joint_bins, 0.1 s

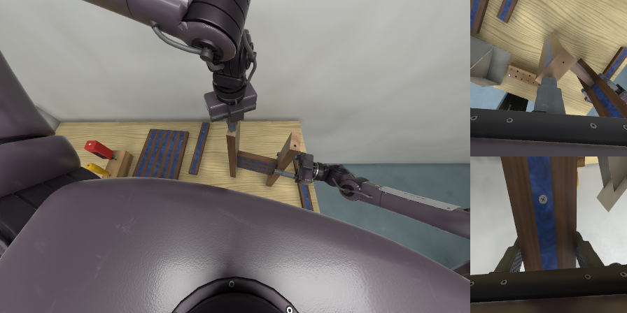R joints 57 58 -115 92 21 54 53, 387 -90 230, 1 100 -4, -100 1 0, 64. L joints 136 30 -117 125 -65 30 38, 372 90 424, 1 0 -100, 57 -82 1, 0. Torso joints 822. Base. Camera 112 12 792, 42 11 -90, 25 -97 0

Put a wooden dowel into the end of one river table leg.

128 128 128 128 128 128 128 125 129 128 129 128 127 130 128 0 128 128 128 128
